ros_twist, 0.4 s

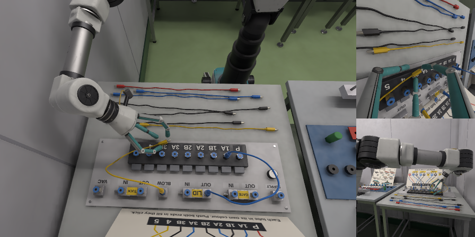R 545 -441 43, 8 55 -83, 60 64 48, 39, tips 0 -26 200, 23 13 200, -22 13 200. Base. Camera 762 -381 654, -43 0 -90, 3 100 -1

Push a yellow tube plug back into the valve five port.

twist: {linear: {x: 0.000, y: 0.004, z: -0.008}, angular: {x: 0.00, y: 0.00, z: 0.00}}
gripper: {position: 0.039}
thumb: {thumb_x: 0.000, thumb_y: 0.000, thumb_z: 0.000}
index: {index_x: 0.000, index_y: 0.000, index_z: 0.000}
middle: {middle_x: 0.000, middle_y: 0.000, middle_z: 0.000}
cmd_vel: {linear: {x: 0.000, y: 0.000}, angular: {z: 0.000}}
